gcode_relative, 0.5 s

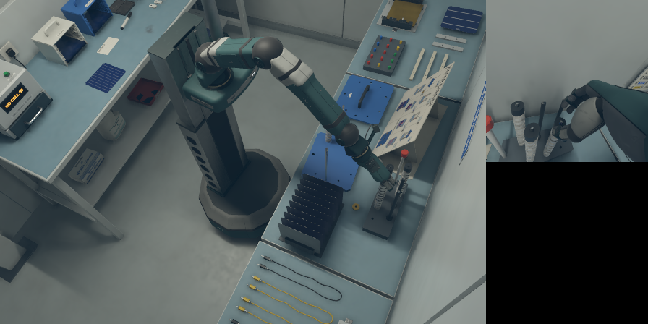R 791 -20 277, 21 34 -92, 85 -53 0, 39, tips 15 20 125, 24 74 126, 6 73 125. Base. Camera 945 -739 1564, -41 34 -85, 80 57 -16

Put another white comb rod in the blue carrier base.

G91 G1 X-1.2 Y-1.0 Z-27.9 A0.3 B-0.5 C-0.1 S38.8
